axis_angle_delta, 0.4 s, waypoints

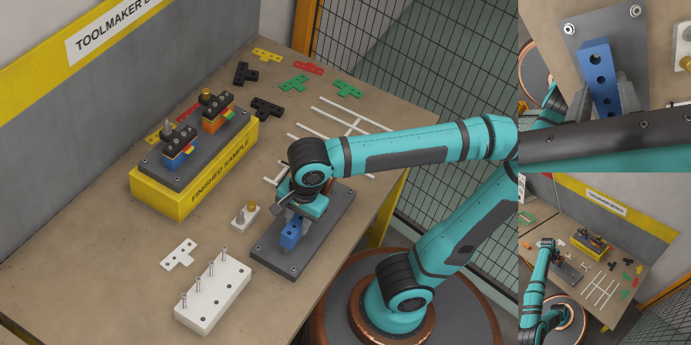R 351 181 102, 0 0 -100, 99 -15 0, 31. Camera 147 1043 1292, 22 -62 -76, -91 -41 7

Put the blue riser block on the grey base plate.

position: 0.0 0.1 -0.9; gripper: 0.0
